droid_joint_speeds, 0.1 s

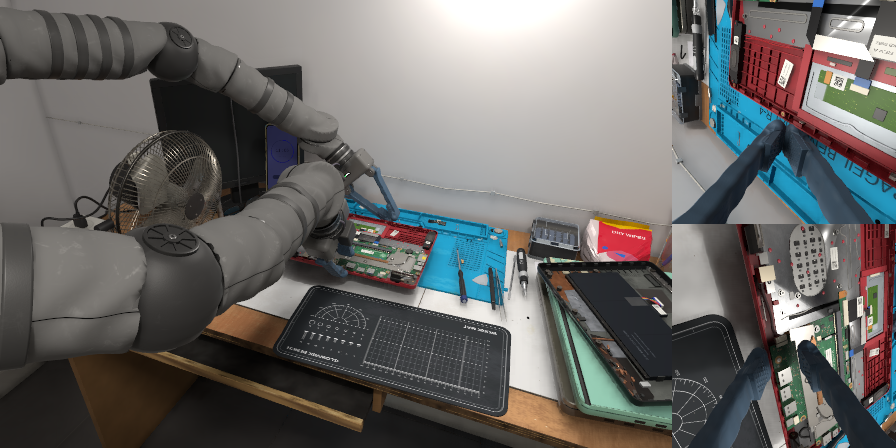R joints 68 -14 -91 49 -129 55 -93, 602 276 62, 30 47 -83, 47 69 55, 27. L joints 85 40 -139 44 -158 -34 8, 754 438 54, 61 -35 -70, -59 38 -71, 0. Camera 441 -439 568, 18 85 -50, 98 -20 1

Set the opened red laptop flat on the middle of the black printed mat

[0.10, 0.30, -0.03, 0.48, -0.07, 0.12, 0.17, 0.80, 0.25, 0.00, -0.15, 0.33, -0.06, 0.17, 0.11, 1.00]
